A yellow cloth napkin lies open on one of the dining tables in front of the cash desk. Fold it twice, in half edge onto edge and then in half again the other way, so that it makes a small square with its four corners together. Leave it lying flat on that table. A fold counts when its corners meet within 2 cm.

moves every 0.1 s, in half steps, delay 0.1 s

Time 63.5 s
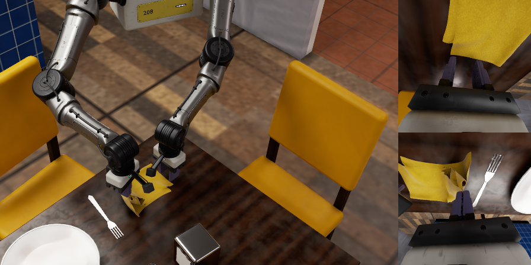C545 R462814498500600499452499412001e405768557 L493833532499600500425500567035e527765604

L496520501499500498500
L499510498
hold
L501504502500500500490
L501506502
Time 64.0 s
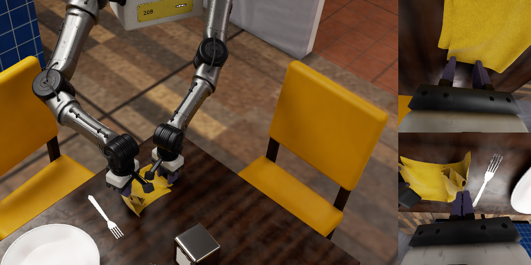C545 R462814498500600499452499412001e405768557 L493835532500600499426500567035e524766604

hold
hold
hold
hold
L502506501499498498490
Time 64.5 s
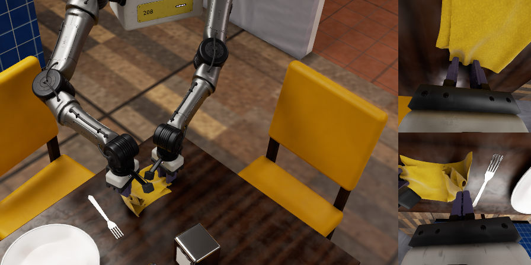C545 R462814498500600499452499412001e405768557 L492835532499600499426500567026e524766604

L502504501499498498490
L505504503500500500492
hold
L502504501501500498492
L501504502501500498492
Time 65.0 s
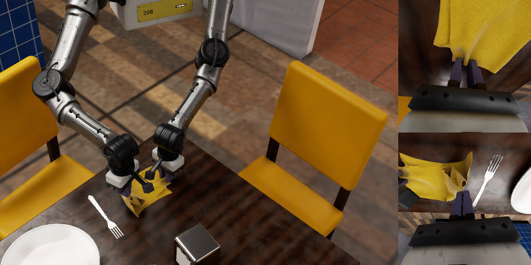C545 R462814498500600499452499412001e405768557 L493835532499600499426500567010e524766604

L501504502500500500495
hold
hold
L501504502501498498500
L501502502
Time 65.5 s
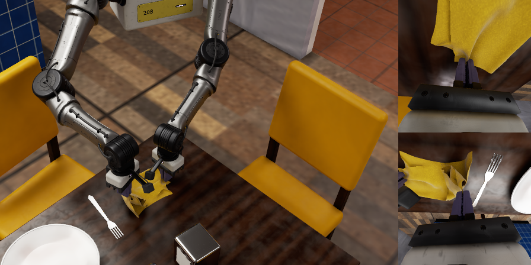C545 R462814498500600499452499412001e405768557 L493835532500600499426500567003e524766604

L501498502
L503490503500500500500
L505478505
L505476505
hold
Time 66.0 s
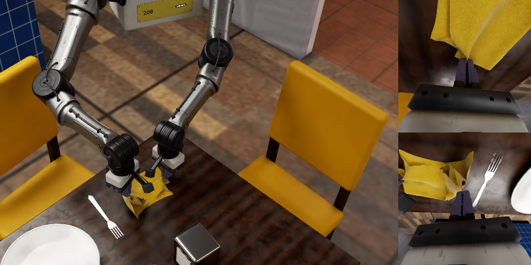C545 R462814498500600499452499412001e405768557 L493832533500600499425501567002e529765604

hold
hold
hold
hold
hold
